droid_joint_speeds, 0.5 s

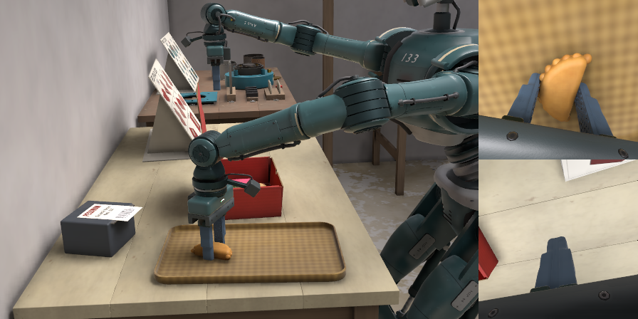R joints 101 47 -81 64 -91 108 -161, 550 -374 231, 0 0 -100, -3 -100 0, 0. L joints 96 34 -117 63 -74 71 -2, 584 283 18, 0 0 -100, 47 88 0, 41. Torso joints 325. Base. Camera 579 1367 538, -5 -95 -30, -100 6 -4

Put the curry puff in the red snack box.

[0.00, 0.00, 0.00, 0.00, 0.00, 0.00, 0.00, 1.00, 0.15, 0.04, 0.04, 0.05, 0.03, 0.15, 0.01, 0.64, 0.000, 0.000, 0.000, 0.000]
